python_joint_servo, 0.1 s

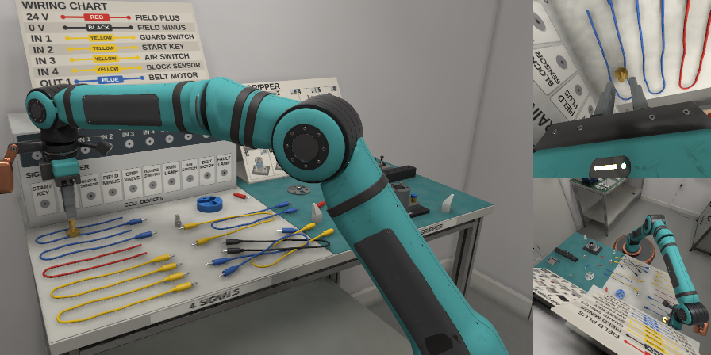R joints -56 32 64 0 84 -54, 564 753 65, 0 0 -100, -94 -34 0, 26. Base. Camera -397 497 485, 92 -17 -35, -17 -98 2
arm.servo_j([-0.982, 0.555, 1.111, -0.003, 1.474, -0.938])
arm.gripper.move(0.026)
base.move(0.000, 0.000, 0.000)

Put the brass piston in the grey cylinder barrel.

arm.servo_j([-0.982, 0.555, 1.118, -0.001, 1.463, -0.938])
